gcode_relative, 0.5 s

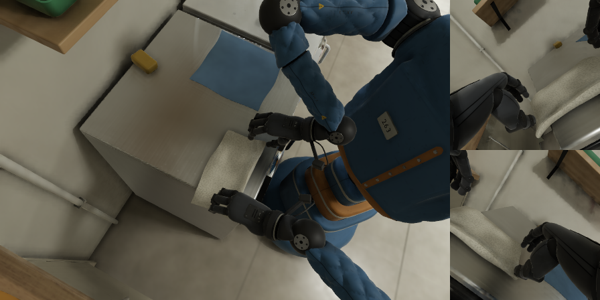R 421 -158 916, 24 -20 -95, 73 -61 31, 42, tips 17 18 124, 26 76 125, 6 76 124, -15 77 121. L 576 -5 918, 26 -27 -93, -66 66 -37, 41, tips 17 -19 123, 26 -76 125, 6 -76 124, -15 -76 121. Camera 694 107 1618, -21 -34 -92, -94 32 9

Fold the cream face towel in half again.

T1 G91 G1 X-0.1 Y0.6 Z8.5 A0.0 B0.0 C0.0 S43.8
T2 G91 G1 X-0.2 Y0.0 Z8.5 A0.0 B0.0 C0.0 S43.9
